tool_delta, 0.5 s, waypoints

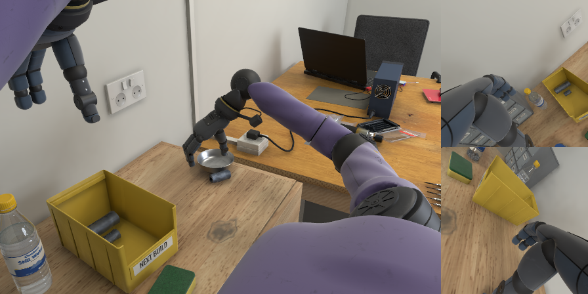R -39 468 789, -6 98 17, -92 1 -39, 75, tips 16 -5 105, 26 86 106, 7 86 106. L -186 158 386, 0 100 0, 86 0 -50, 83, tips 17 11 104, 26 -92 107, 7 -92 107. Camera 591, -1 49 87, 100 1 0

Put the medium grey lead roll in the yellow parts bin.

R472450545498496495499t500500500i500499500m500500500 L500500500500500500500
